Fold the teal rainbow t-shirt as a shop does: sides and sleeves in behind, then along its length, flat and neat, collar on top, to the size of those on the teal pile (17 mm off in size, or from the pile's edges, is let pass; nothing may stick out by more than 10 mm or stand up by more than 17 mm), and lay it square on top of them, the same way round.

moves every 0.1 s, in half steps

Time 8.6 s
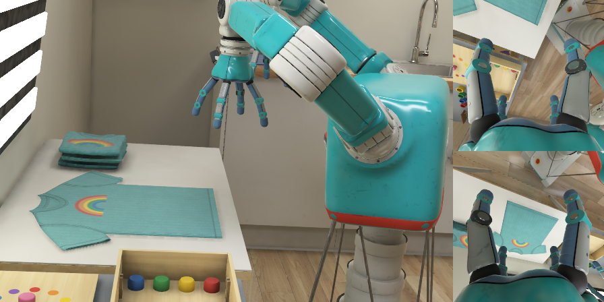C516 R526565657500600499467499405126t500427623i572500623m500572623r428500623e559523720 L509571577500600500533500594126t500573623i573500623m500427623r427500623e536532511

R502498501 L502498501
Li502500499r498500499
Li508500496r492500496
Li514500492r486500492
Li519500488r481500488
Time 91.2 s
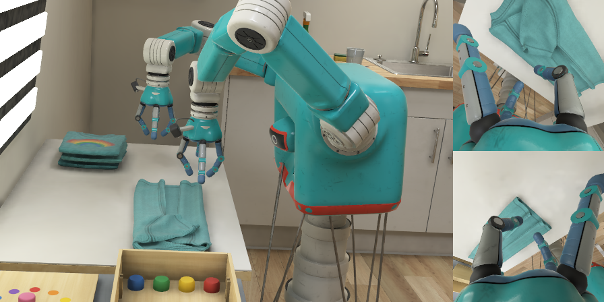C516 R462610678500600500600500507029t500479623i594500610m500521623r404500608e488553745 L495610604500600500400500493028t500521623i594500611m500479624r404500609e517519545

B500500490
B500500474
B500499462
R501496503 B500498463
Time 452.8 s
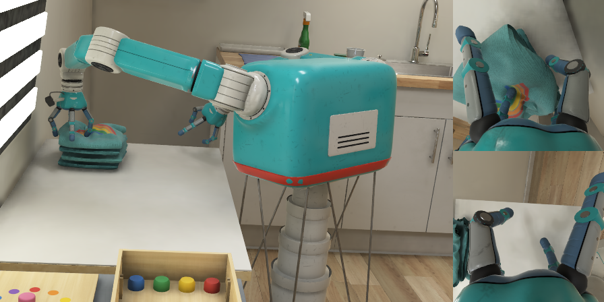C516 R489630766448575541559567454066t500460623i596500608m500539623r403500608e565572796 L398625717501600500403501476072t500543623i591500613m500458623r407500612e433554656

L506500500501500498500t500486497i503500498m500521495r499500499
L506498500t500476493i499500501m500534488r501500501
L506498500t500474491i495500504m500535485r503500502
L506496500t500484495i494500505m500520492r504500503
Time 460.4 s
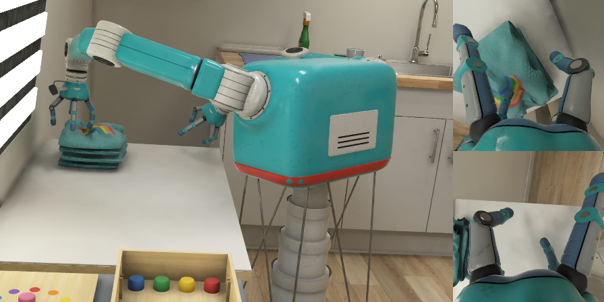C516 R489630766448574541559567454066t500460623i596500608m500539623r403500608e565572796 L398618720495600499403495476087t500551623i594500611m500450623r404500608e434550656

L508498530505500483500
L507510523503500490500i503500497
L507520517t500499500i502500498m500501500
L507524511t500495500m500506500r501500501
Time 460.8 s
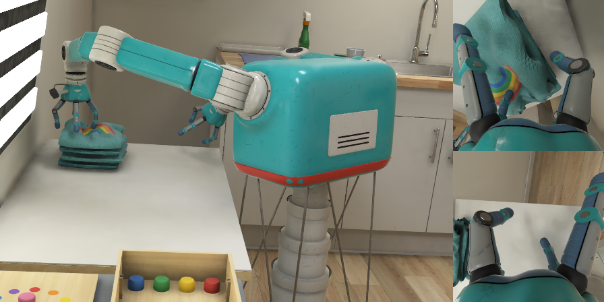C516 R489630766448575541559567454066t500460623i596500608m500539623r403500608e565572796 L400621725502600501403502476087t500551623i594500611m500450623r404500608e434554662

L506522502t500498500m500501500r500500501
L506516500499500502500t500496500m500506500
L506510500499500504500t500489499i501500499m500517498r503500502
L506506500t500497500i503500497m500503500r500500499
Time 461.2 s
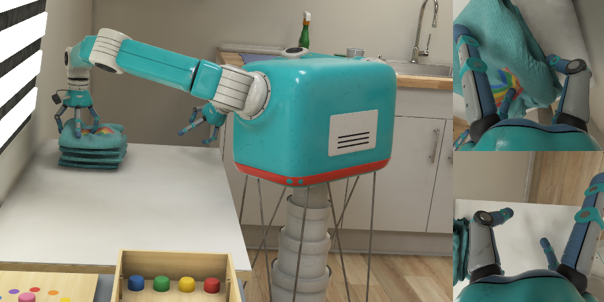C516 R489630766448574541559567454066t500460623i596500608m500539623r403500608e565572796 L401625725500600500403500476068t500542623i593500612m500460623r407500611e434555663

L506502500t500496499i503500498m500508499r499500499
L506500500t500501500m500497500e502494501
L506498500t500498500i503500497m500500501r496500497e501494504
L506498502t500496500i501500499m500505500r497500497
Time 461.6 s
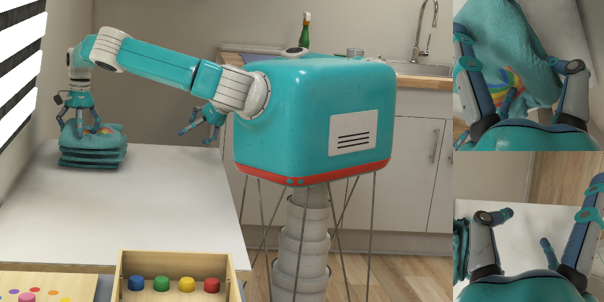C516 R489630766448574541559567454066t500460623i596500608m500539623r403500608e565572796 L402625726500600500403500476067t500541623i595500609m500461623r406500610e434555663

L506498500t500491499i497500502m500514498r500500499
L506498500t500482496i495500504m500525492r503500503
L506498500t500479494i495500504m500529489r505500504
L506498500i495500504m500520493r505500504
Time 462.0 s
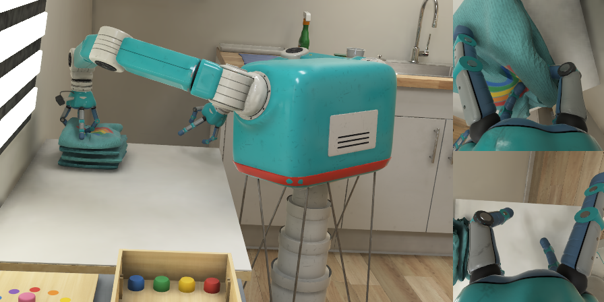C516 R489630766448575541559567454066t500460623i596500608m500539623r403500608e565572796 L403626726500600500403500476021t500521618i591500613m500487615r409500613e434554663

L506496500t500494499i495500504m500507499r505500504
L506496500t500501502i498500501m500497504r501500501
L506496500t500507504i504500497m500488506r496500497
L506496500t500510504i508500494m500482507r493500494
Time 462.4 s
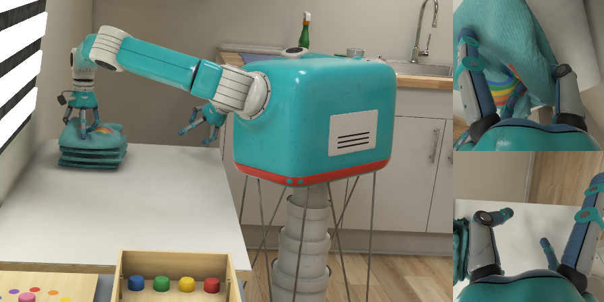C516 R489630766448575541559567454066t500460623i596500608m500539623r403500608e565572796 L404625726500600500403500476025t500523621i590500613m500484619r409500613e434554662

L506498502t500512504m500491505
L506498502t500522503i501500499m500514495r499500499
L508498500t500504500i497500502m500532482r505500504
L506496500502500494500t500486494i495500504m500537472
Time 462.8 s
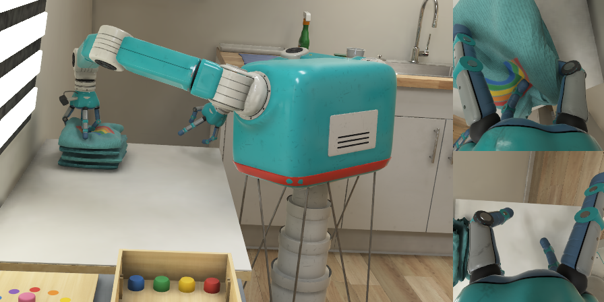C516 R489630766448575541559567454066t500460623i596500608m500539623r403500608e565572796 L405626727500600500403500476033t500539624i593500611m500492616r407500611e434554662

L504494499504500489500t500473488i495500504m500532477r505500504
L504494499505500483500t500479490i495500504m500519493r505500504
L504492499507500479500t500492497i494500504m500505508r506500504
L503492499504500480500t500497499i494500504m500501512r506500504
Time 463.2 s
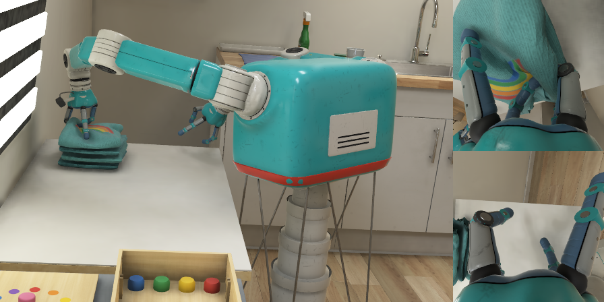C516 R489630766448574541559567454066t500460623i596500608m500539623r403500608e565572796 L406625727512599503404513476000t500524620i587500616m500519602r413500616e434556663

L501494498503500482500i494500504m500500512r505500503
L500496500504500489500t500483492i495500503m500508502r504500503
Lt500475487m500511493r504500502
Lt500472485m500510489r502500501
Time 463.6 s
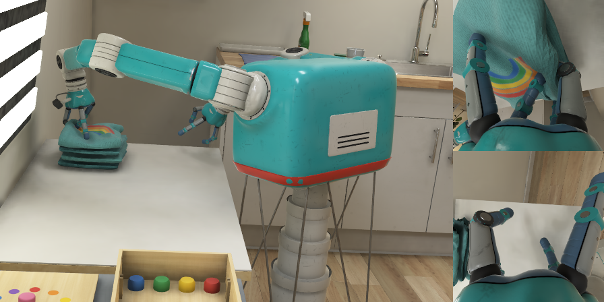C516 R489630766448575541559567454066t500460623i596500608m500539623r403500608e565572796 L406624727521598505405522476000t500532623i581500620m500529605r419500620e434558664

Lt500471485i498500501r500500499
Li498500501r501500500
Li498500501r503500501
Li498500501r505500502
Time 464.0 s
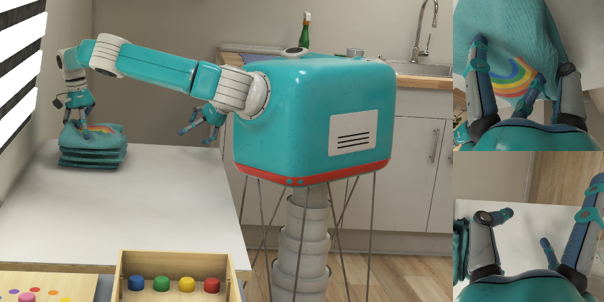C516 R489630766448575541559567454066t500460623i596500608m500539623r403500608e565572796 L406624727521598505405522476000t500532623i579500620m500529605r421500620e434558664

Li498500501
hold
hold
Li499500500
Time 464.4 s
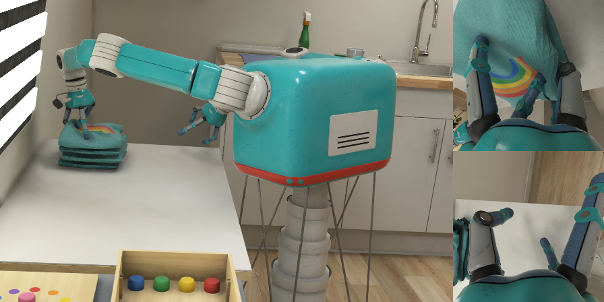C516 R489630766448575541559567454066t500460623i596500608m500539623r403500608e565572796 L406624727521598505405522476000t500532623i578500621m500529605r424500621e434558664

hold
Li499500500
Li499500501
hold
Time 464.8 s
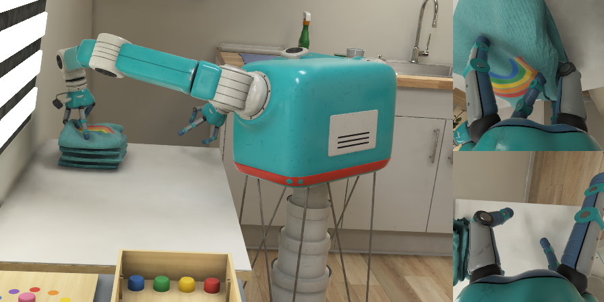C516 R489630766448575541559567454066t500460623i596500608m500539623r403500608e565572796 L406624727521598505405522476000t500532623i576500621m500529605r424500621e434558664

hold
hold
Li501500499
hold
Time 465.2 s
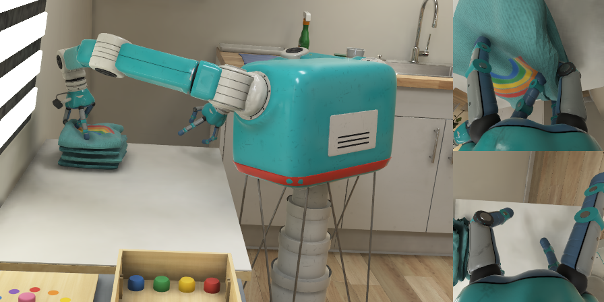C516 R489630766448575541559567454066t500460623i596500608m500539623r403500608e565572796 L406624727521598505405522476000t500532623i576500622m500529605r424500621e434558664

Li501500499
Li499500500
hold
hold
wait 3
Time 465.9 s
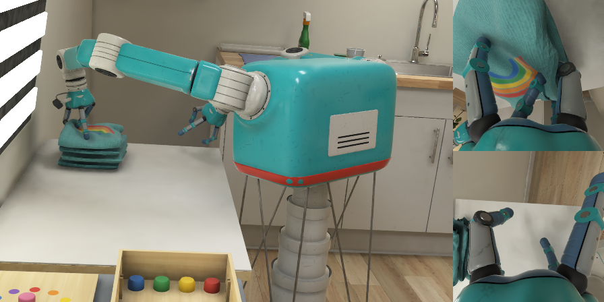C516 R489630766448575541559567454066t500460623i596500608m500539623r403500608e565572796 L406624727521598505405522476000t500532623i575500622m500529605r424500621e434558664

hold
hold
hold
hold
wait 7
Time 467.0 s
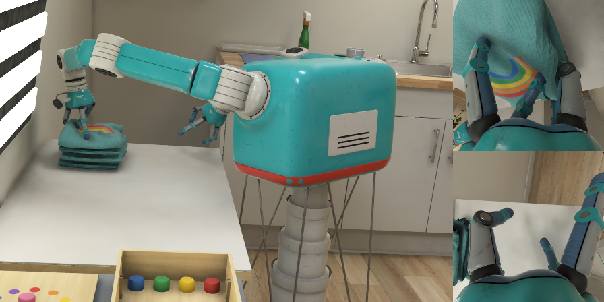C516 R489630766448575541559567454066t500460623i596500608m500539623r403500608e565572796 L406624727521598505405522476000t500532623i575500622m500529605r424500621e434558664

hold
hold
hold
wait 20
L501494498501500496500t500472486
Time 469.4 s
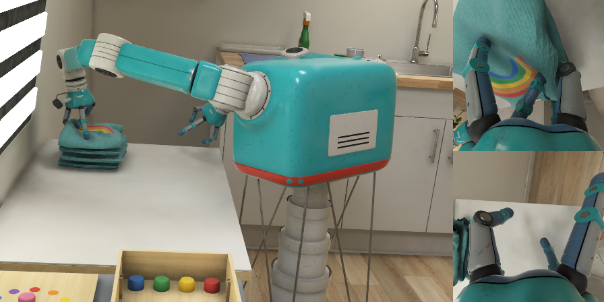C516 R489630766448575541559567454066t500460623i596500608m500539623r403500608e565572796 L406624727521598505405522476000t500532623i575500622m500529605r424500621e434558664

L503492499503500490500t500476489i504500498m500498500r497500499
L500492500503500490500t500488496i511500494m500475514r490500495
L500492500503500490500t500500499i516500491m500450519r485500491
L501492498502500492500t500503500i513500492m500437519r486500491
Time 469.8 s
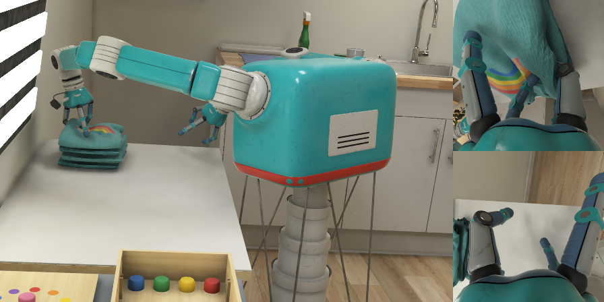C516 R489630766448575541559567454066t500460623i596500608m500539623r403500608e565572796 L406623727528596507407529477014t500529622i588500615m500502618r413500616e434560665

L499494497502500494500t500506500i511500492m500445508r489500492
Lt500513502m500480501r493500494
Lt500520502i502500498m500531491r498500499
L503496499t500504501i498500501m500551478r504500503
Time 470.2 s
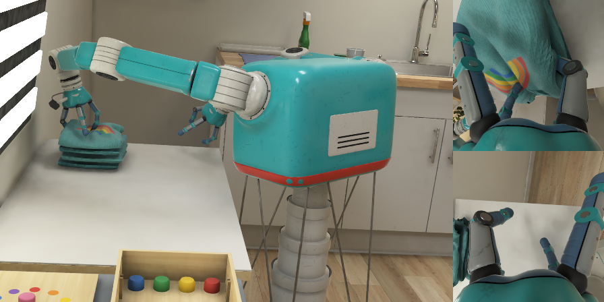C516 R489630766448575541559567454066t500460623i596500608m500539623r403500608e565572796 L406623727530595508408531477047t500546625i594500610m500485622r405500610e434561666

Lt500483497i495500504m500553463
Lt500480496i495500504m500532475r505500504
Lt500486495i495500504m500511502r505500504
Lt500499498i494500504m500494520r506500504
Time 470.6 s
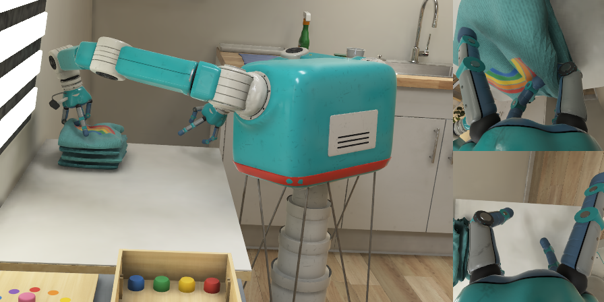C516 R489630766448575541559567454066t500460623i596500608m500539623r403500608e565572796 L406623727530595508408531477000t500530622i589500614m500525599r411500614e434561665

Lt500502499i494500504m500488520r506500504
Lt500503500i494500504m500486515r506500504
Lt500505500i494500503m500490507r506500503
Lt500506501m500493504
